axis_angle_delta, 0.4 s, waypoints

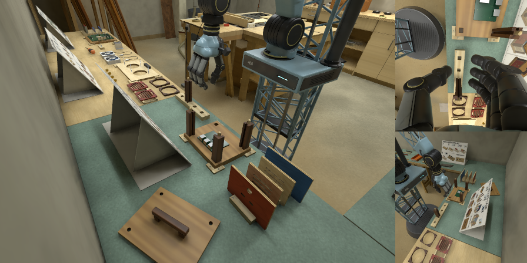R 490 28 190, 4 1 -100, 100 5 4, 38, tips 0 -32 176, 30 29 178, 0 30 178, -30 29 178. Base. Camera 949 692 554, -42 -67 -62, -85 52 2

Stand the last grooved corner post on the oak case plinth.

position: 0.5 -14.0 -1.0; rotation: -0.24 0.71 -0.66 0.7; gripper: 3.8; thumb: 0.0 0.0 0.0; index: 0.0 0.0 0.0; middle: 0.0 0.0 0.0; ring: 0.0 0.0 0.0
base: 0.0 0.0 0.0
